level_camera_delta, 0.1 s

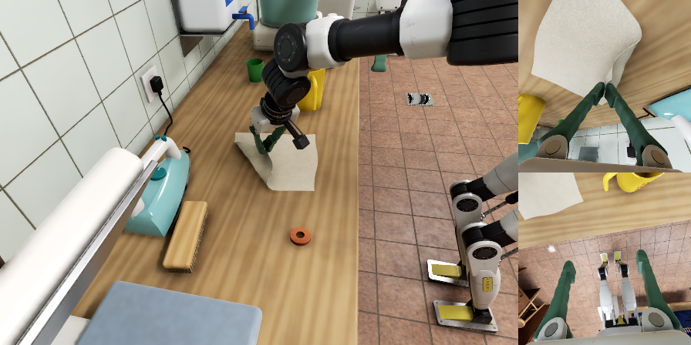R 279 348 822, 0 100 0, 22 0 97, 124. L -21 508 680, -21 90 39, -90 -2 -44, 2. Camera 567, -4 66 75, 100 7 0

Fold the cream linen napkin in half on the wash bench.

R500500500 L515500497500518501503
